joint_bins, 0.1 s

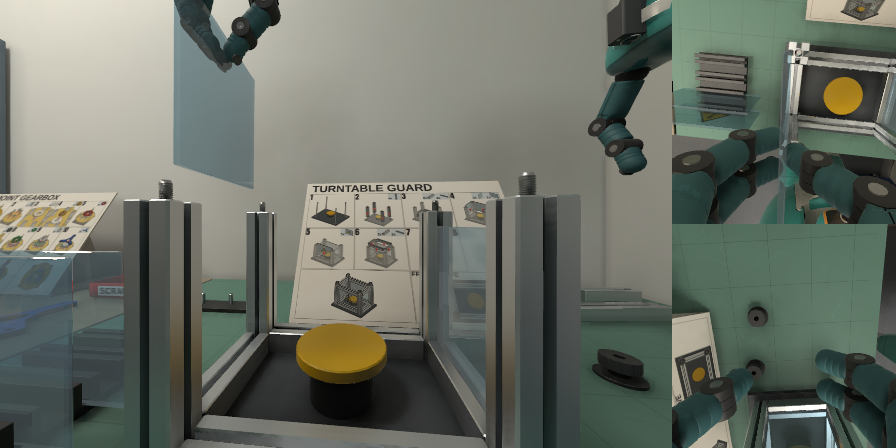R joints 138 89 -90 111 -62 99 52, 420 -274 239, -1 -1 -100, -100 0 1, 43, tips 0 -30 145, 12 30 146, -12 30 147. L joints 146 65 -78 97 -53 110 -17, 401 139 348, 0 6 -100, 4 -100 -6, 0, tips 0 8 145, 12 -8 146, -12 -8 146. Torso joints 418. Base. Head 6 0. Camera 190 9 172, 100 10 0, 10 -100 0

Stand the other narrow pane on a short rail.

128 128 128 128 128 128 128 89 128 128 128 128 128 128 128 128 128 126 128 128 131 127 126 127 1 128 128 128 128 128 128 128 128 128 128 128 128 128 128 128
